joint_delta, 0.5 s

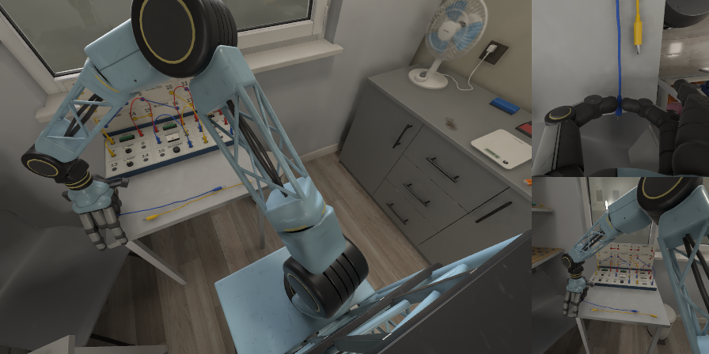R joints -13 39 42 101 -27 54 -104, 529 457 31, -7 1 -100, -98 19 7, 4, tips 0 -16 158, 30 96 175, 0 11 160, -30 98 175. Torso joints 329. Base. Camera 6 170 692, 53 -27 -80, -46 -89 0

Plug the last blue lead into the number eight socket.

R437453429441634571856496t500507496i500499500m500490495r500499501 B500500500
